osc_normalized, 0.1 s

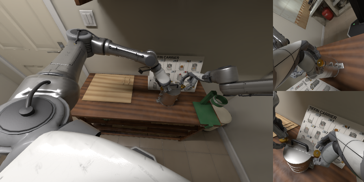R 659 -84 175, -19 29 -94, 85 53 -1, 37, tips 14 24 134, 25 78 136, 6 77 135, -10 44 71. L 576 45 175, 29 -18 -94, 52 86 0, 37, tips 14 -25 134, 25 -78 135, 7 -78 135, -11 -44 71. Base. Head 25 51. Camera 126 32 655, 57 27 -78, 43 -90 0

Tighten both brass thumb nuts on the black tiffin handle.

[0.000, 0.000, 0.000, 0.000, 0.000, 0.000, 0.26, 0.000, 0.000, 0.000, 0.000, 0.000, 0.000, -0.006, 0.000, -0.002, 0.000, 0.000, 0.000, 0.000, 0.000, 0.000, 0.000, 0.000, 0.000, 0.34, 0.002, -0.035, -0.001, 0.000, 0.013, -0.002, 0.000, 0.014, -0.002, 0.000, 0.004, -0.006, 0.000, 0.000, 0.000, 0.000, 0.000]
